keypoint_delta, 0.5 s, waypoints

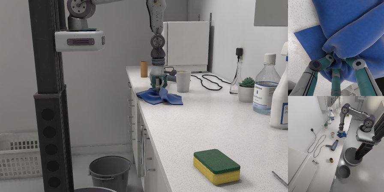R 67 297 1246, 3 100 0, -96 3 -27, 2, tips 0 -6 126, 8 5 125, -7 4 117. Camera 1178, 0 24 97, 100 1 0

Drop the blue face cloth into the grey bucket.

R522474541532499516472501486t500536471i462478458m517490486
